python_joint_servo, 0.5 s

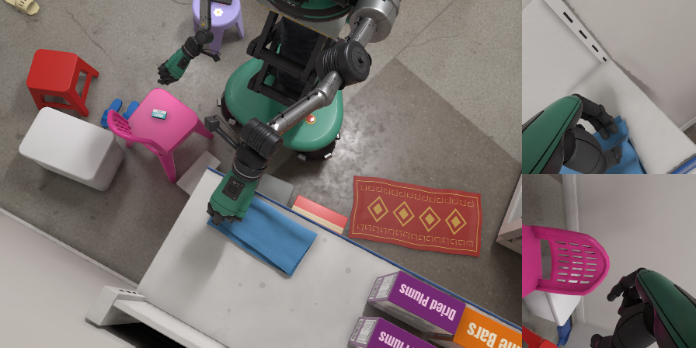R joints -28 36 -17 102 -60 -47 46, 309 -400 577, 20 -76 -61, 96 26 -1, 34, tips 15 13 125, 15 80 126, 7 43 74, -10 40 66, -21 39 60. L joints 113 5 -50 25 50 -80 9, 738 137 1167, 4 -1 -100, -99 10 -4, 17, tips 15 -31 124, 24 -63 125, 6 -63 125, -10 -40 66, -21 -39 59. Torso joints 212. Camera 909 293 2189, -25 -11 -96, -47 88 2
right.servo_j([-0.480, 0.627, -0.291, 1.778, -1.044, -0.825, 0.796])
right.gripper.move(0.034)
right.move_thumb(0.015, 0.013, 0.125)
right.move_index(0.015, 0.080, 0.126)
right.move_middle(0.007, 0.043, 0.074)
right.move_ring(-0.010, 0.040, 0.066)
right.move_little(-0.021, 0.039, 0.060)
left.servo_j([1.971, 0.085, -0.869, 0.435, 0.870, -1.400, 0.164])
left.gripper.move(0.017)
left.move_thumb(0.015, -0.031, 0.124)
left.move_index(0.024, -0.063, 0.125)
left.move_middle(0.006, -0.063, 0.125)
left.move_ring(-0.010, -0.040, 0.066)
left.move_little(-0.021, -0.039, 0.059)
torso.move(0.212)

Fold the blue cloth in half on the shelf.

right.move_index(0.015, 0.081, 0.126)
left.servo_j([1.932, 0.107, -0.872, 0.497, 0.861, -1.406, 0.190])
